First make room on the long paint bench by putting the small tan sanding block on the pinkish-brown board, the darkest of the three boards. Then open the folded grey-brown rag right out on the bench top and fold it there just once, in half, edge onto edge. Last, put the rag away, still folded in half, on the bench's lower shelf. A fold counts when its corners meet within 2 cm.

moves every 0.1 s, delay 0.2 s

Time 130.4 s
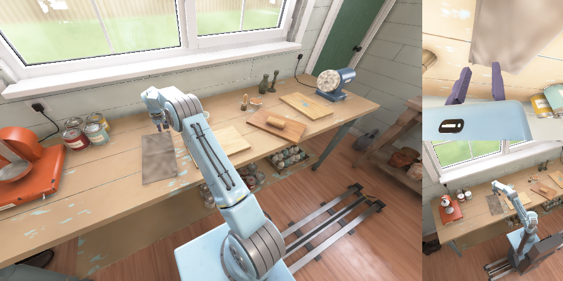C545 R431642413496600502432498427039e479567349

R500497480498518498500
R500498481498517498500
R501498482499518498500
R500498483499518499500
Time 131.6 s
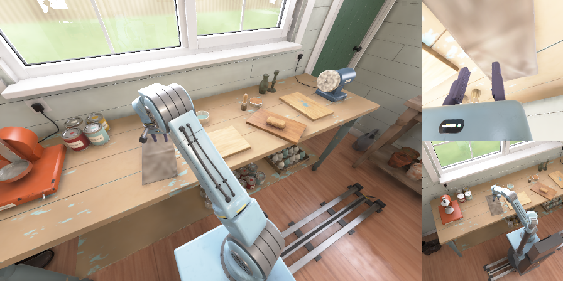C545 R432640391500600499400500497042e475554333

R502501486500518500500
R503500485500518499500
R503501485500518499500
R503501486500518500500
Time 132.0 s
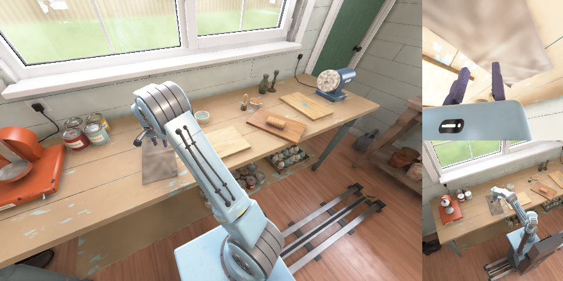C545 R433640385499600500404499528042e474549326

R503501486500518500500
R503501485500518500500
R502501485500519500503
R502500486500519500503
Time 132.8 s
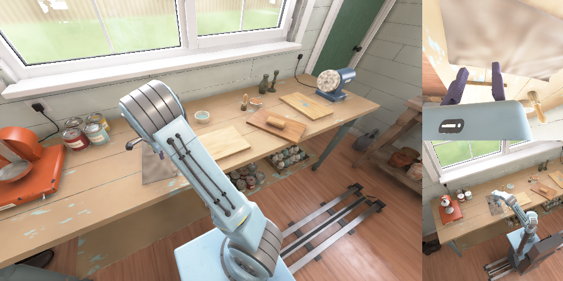C545 R436641372499600500433500574045e471544315

R503500486500517499500
R502501487500516500500
R502501489500514500500
R502501491500511500500
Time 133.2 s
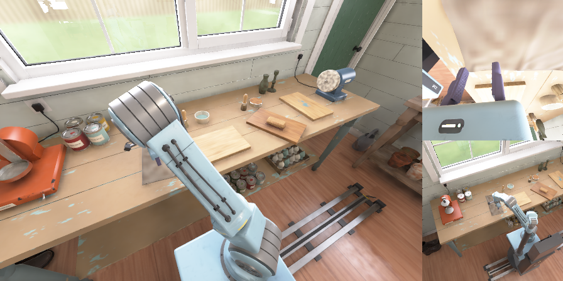C545 R437641366500600500452500588045e471543310

R501500494500507500500
R501500497500503500500
R500500500500501500500
hold
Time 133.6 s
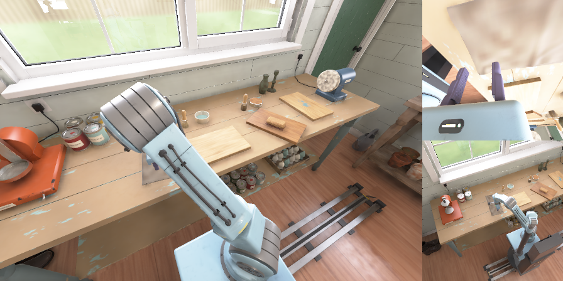C545 R437642363500600500468500595045e470542307

R500500500
R500502500
R500510500
R499519500
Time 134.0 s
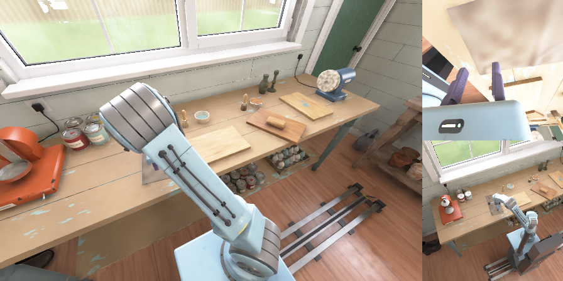C545 R437642362500600500469500595045e470542306

R499525500
R499527499
R500523499
R500518500
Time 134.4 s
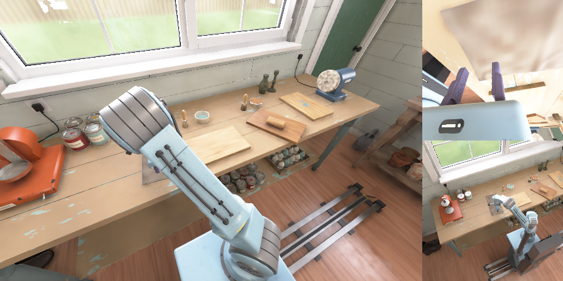C545 R437649363500600500469500595045e467545309

R500514500
R500511500
R500506500
hold
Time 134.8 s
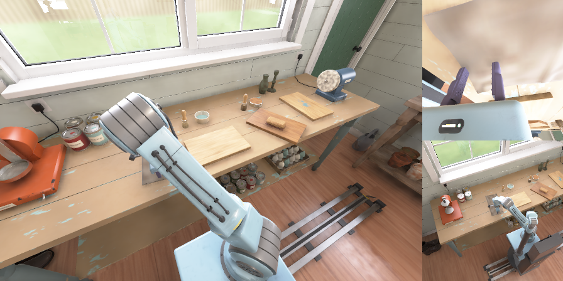C545 R437657362500600500469500595045e464549311

hold
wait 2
R500502500
R500503500
R500503500
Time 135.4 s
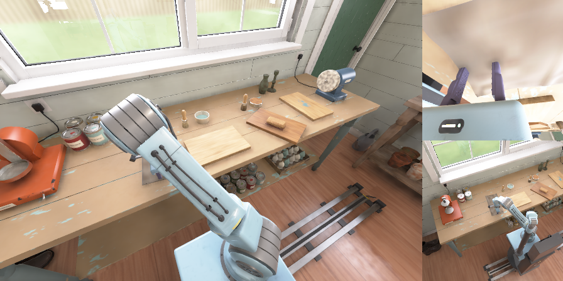C545 R437659362500600500469500595045e463550312

R500503500
hold
R500502500
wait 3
R500503500
hold
hold
R500503500501500500467
hold
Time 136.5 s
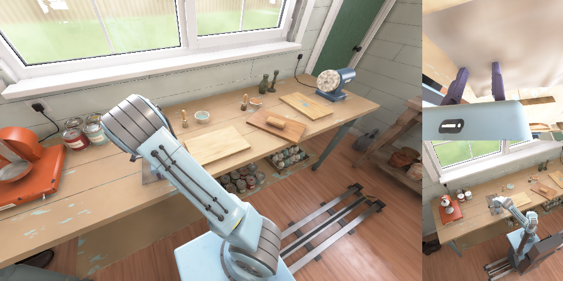C545 R437660362500600500469500595045e463550313

hold
hold
hold
hold
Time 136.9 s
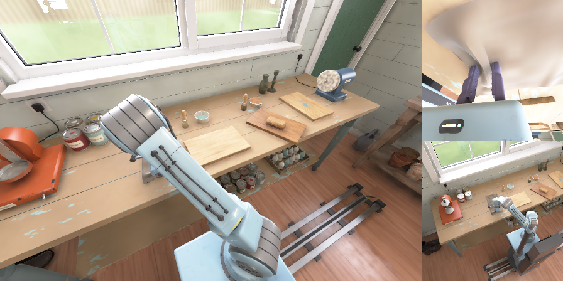C545 R437660362500600500469500595018e463550312

R500503501500500500487
R500502501
hold
hold
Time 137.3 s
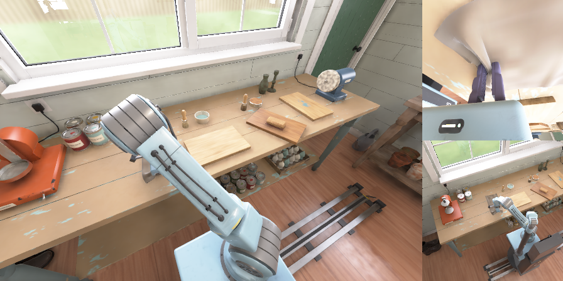C545 R437659362500600499469500595009e463550313

hold
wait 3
Re503499504
Re506498507
Re507498508
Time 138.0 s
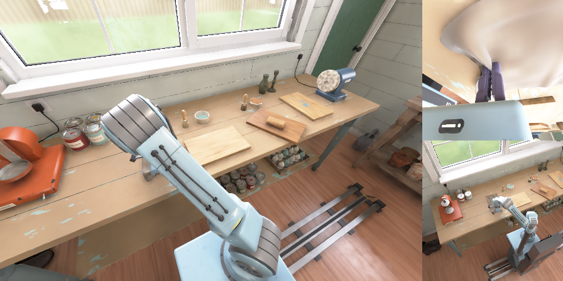C545 R437659362500600500469500595003e463550313

R500496500503500501500
R500486500507500502500
R499473499511500504500
R499464500515500505500
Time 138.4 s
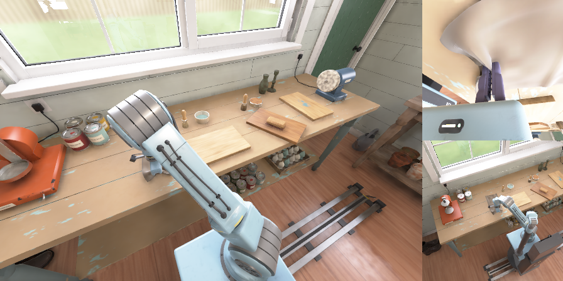C545 R437659362499600501469498595003e466548314

R500459500517501505500
R500457500517501505500
R499455501517500505500
R499454502517500505500
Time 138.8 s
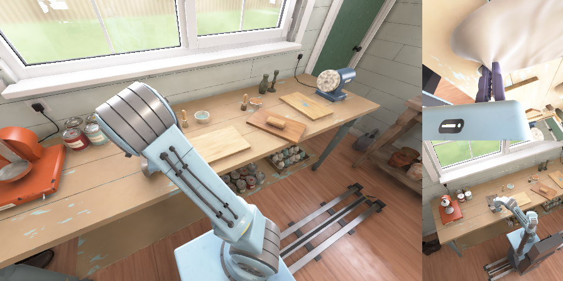C545 R437645362492597521470477593003e471539301

R498452503516500504500
R498448504515500504500
R497446505515500504500
R497445505514500504500
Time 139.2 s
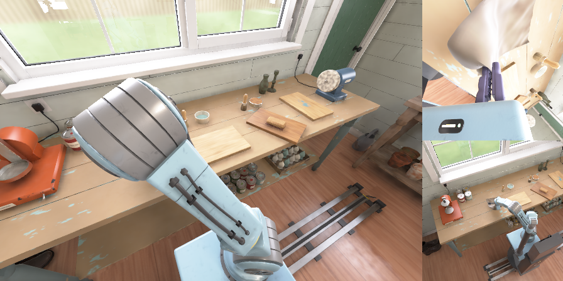C545 R436622363485587546473451583003e481530282

R497445505514500504500
R497445506514501505500
R495449500514499505500
R492455492513496504500
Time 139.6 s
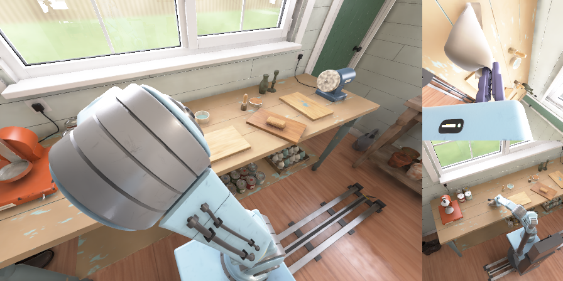C545 R436601365480577561476436573003e486527272

R488469477509492503500
R483487461505487503500
R481498451503484502500
R480500448503483502500
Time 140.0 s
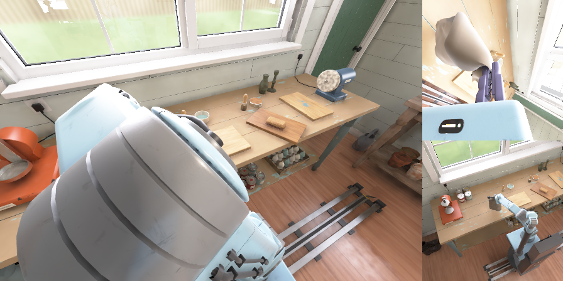C545 R432582359469563571476423559003e495525259

R480500449503483502500
R480500448502483502500
R481500449502483502500
R481501448502483502500
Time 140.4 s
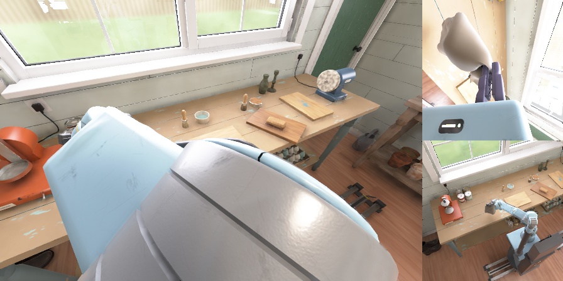C545 R424582339452560565466420549003e503523252

R480500448502483502500
R480500448502483502500
R481501448502483502500
R480501447502483502500
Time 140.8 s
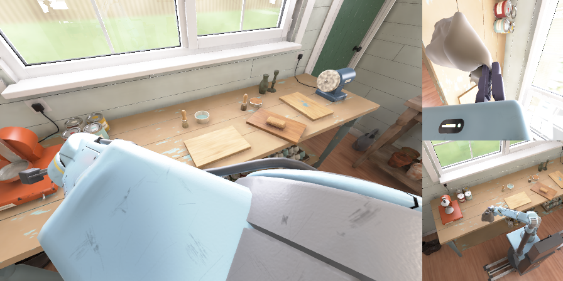C545 R415582314434556551457417536003e513523248

R477504450502483502500
R473508454501482501500
R473511462501483501500
R475511471500486502500
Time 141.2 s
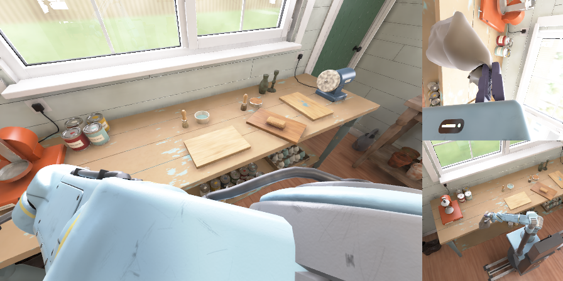C545 R407583294423553536452415523003e515522247

R477512476500488501500
R477512478500488501500e479501513
R478512478500488501500e479502511
R478513477500488501500e478504511
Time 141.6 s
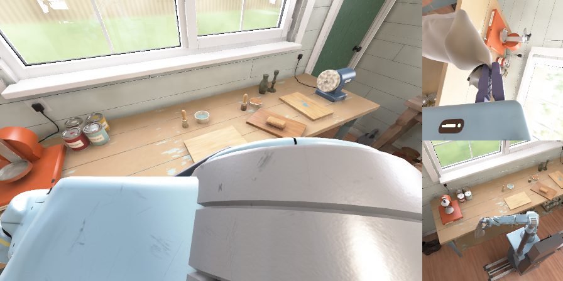C545 R395588279416551518450414511003e506522254

R476513477500488501500e476505510
R474514475500486501500e472507509
R471516472500485501500e469510508
R468518469499484501500e465514507
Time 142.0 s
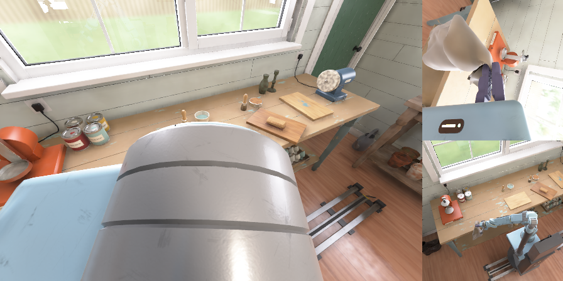C545 R385593268413549502451413502003e495525258

R467520468499483502500
R467526471500485503500
R468532476499491505500
R469538481499496506500
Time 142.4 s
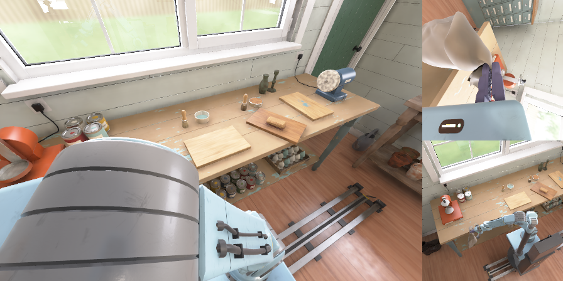C545 R371601254414547482454412490003e479532259

R471541485499498506500e461536475
R473540489498500506500e464537476
R476536491498501506500e469535481
R481528493499501505500e477529486
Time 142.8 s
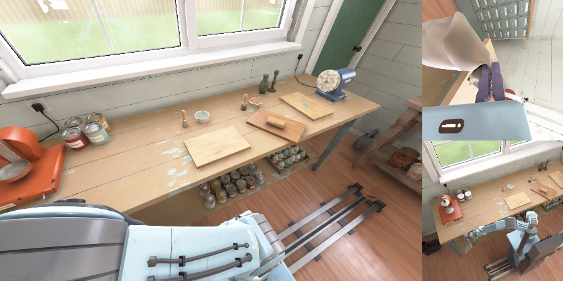C545 R358617246412540475462408489003e463546249

R487520496500500503500e485521492
R494510499e492511496
R498503501
hold
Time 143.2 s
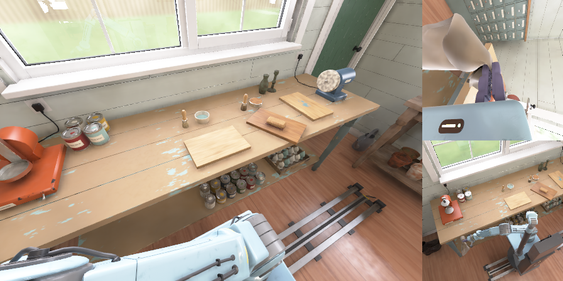C545 R351627243410534475467406491003e456555246

hold
hold
hold
hold
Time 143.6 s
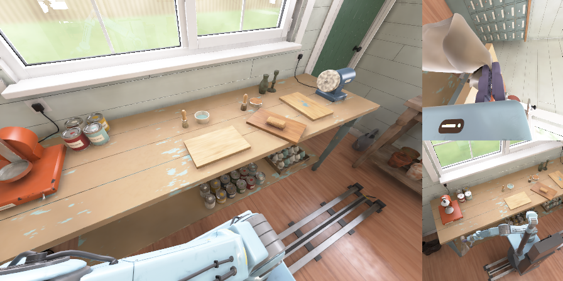C545 R351628243409534475467406491003e456556245

hold
hold
R500502500
R500505500e500505500
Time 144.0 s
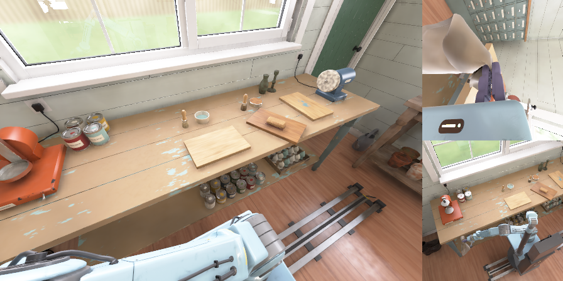C545 R351628243409534475467406491003e456556245

R500508500e500508500
R500510500e500511500
R500513500e500514500
R500517500e500518500
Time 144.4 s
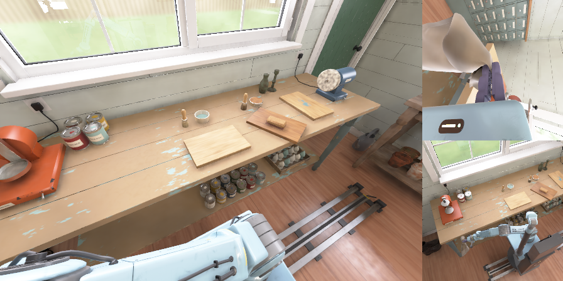C545 R351629243410534475467406491003e456556245

R500520500e500520500
R500522500e499522500
R500526500e498524500
R500526500e498524500
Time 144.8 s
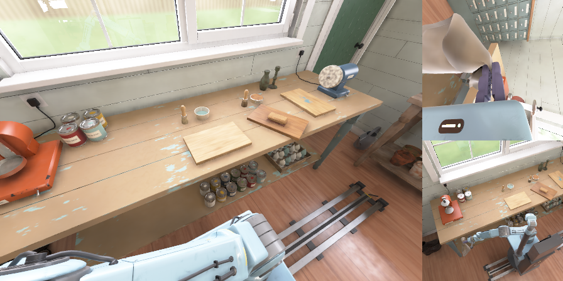C545 R351629243409534475467406491003e456556245

R500524500e499523500
R500520500e500521500
R500521500e500521499
R500520500e500520500
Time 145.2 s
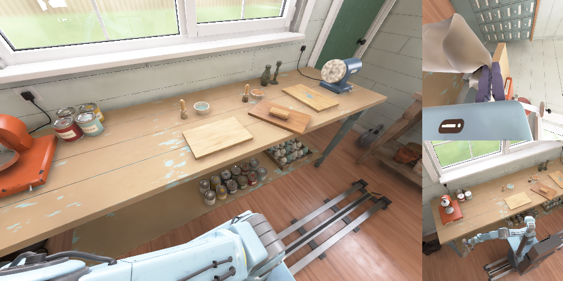C545 R351630243409534475467406491003e455558245

R500520500e500520500
R500519500e500520500
R500520500e500521500
R500522500e500522500
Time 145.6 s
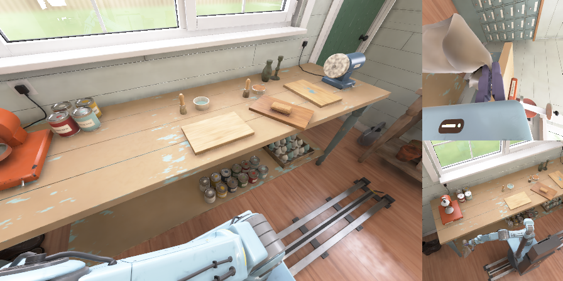C545 R351630243409534475467406491003e455558245

R500521500e500522500
R500521500e500522500
R500520500e500521500
R500521500e500521500
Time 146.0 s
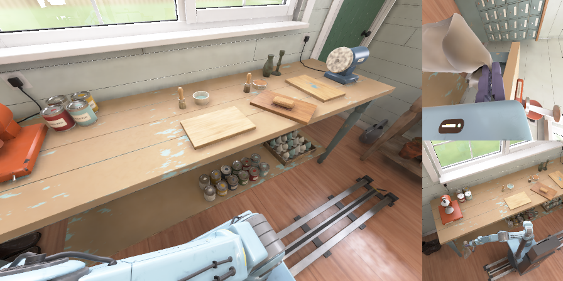C545 R351630243409534475467406491003e455557245

R500521500e499521500
R500521500e499521500
R500521500e500521500
R500520500e501521500
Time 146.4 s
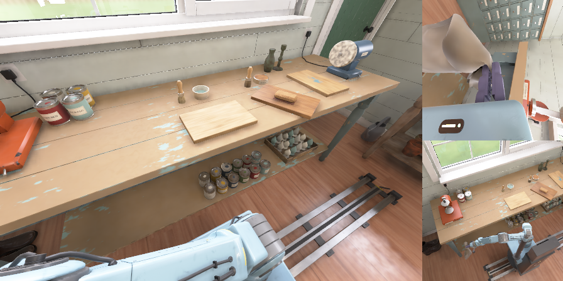C545 R351630243409534475467406491003e455558245

R500522500e500522500
R500521500e500521500
R500520500e500520500
R500521500e500521500
